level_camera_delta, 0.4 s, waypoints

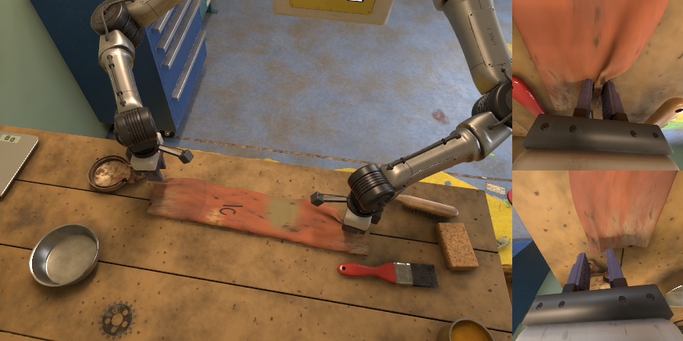R -264 739 494, 0 100 0, -5 0 -100, 28. L 233 786 367, 0 100 0, 35 0 94, 19. Camera 802, -1 83 56, 100 1 0

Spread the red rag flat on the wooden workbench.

R500500500500500500500 L500500500500500500485
